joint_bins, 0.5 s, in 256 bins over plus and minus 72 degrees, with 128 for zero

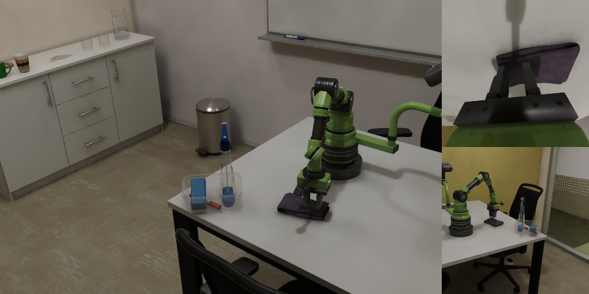R joints -17 55 98 -8 31 -8, 322 99 58, 0 0 -100, 30 -95 0, 28. Camera 1471 820 960, -64 -62 -46, -67 74 -6

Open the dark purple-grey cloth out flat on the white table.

128 139 124 131 120 127 77
